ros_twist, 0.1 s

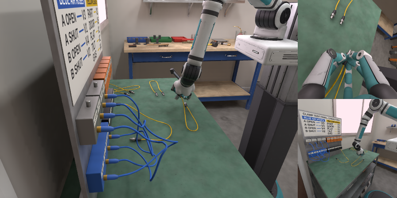R 470 47 76, 3 -67 -74, -96 19 -21, 6, tips 0 -10 141, 6 -3 140, 4 7 140, -4 13 143, -11 -9 143. Base. Camera 638 1001 520, 1 -90 -45, -100 -1 1

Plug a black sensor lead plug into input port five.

twist: {linear: {x: 0.134, y: 0.067, z: 0.050}, angular: {x: 0.00, y: 0.01, z: 0.61}}
gripper: {position: 0.005}
thumb: {thumb_x: 0.000, thumb_y: 0.000, thumb_z: 0.000}
index: {index_x: 0.000, index_y: 0.000, index_z: 0.000}
middle: {middle_x: 0.000, middle_y: 0.000, middle_z: 0.000}
ring: {ring_x: 0.000, ring_y: 0.000, ring_z: 0.000}
little: {little_x: 0.000, little_y: 0.000, little_z: 0.000}
cmd_vel: {linear: {x: 0.000, y: 0.000}, angular: {z: 0.00}}
